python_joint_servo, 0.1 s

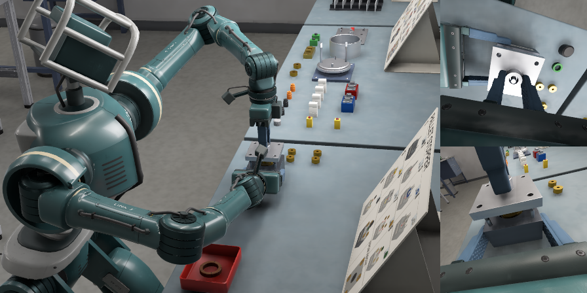R joints 83 11 -102 93 -37 10 -63, 398 218 28, -4 95 -29, 100 5 0, 84. L joints -45 126 55 115 114 -84 54, 396 248 94, 0 0 -100, -5 100 0, 27. Torso joints 280. Base. Camera 798 -1342 943, -28 84 -46, 96 28 -7
right.servo_j([1.457, 0.193, -1.775, 1.630, -0.641, 0.170, -1.100])
right.gripper.move(0.084)
left.servo_j([-0.779, 2.198, 0.965, 2.004, 1.995, -1.462, 0.946])
left.gripper.move(0.027)
torso.move(0.280)
base.move(0.000, 0.000, 0.000)

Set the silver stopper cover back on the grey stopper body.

right.servo_j([1.456, 0.194, -1.775, 1.632, -0.642, 0.169, -1.100])
right.gripper.move(0.074)
left.servo_j([-0.782, 2.198, 0.963, 2.006, 1.992, -1.458, 0.947])
left.gripper.move(0.000)
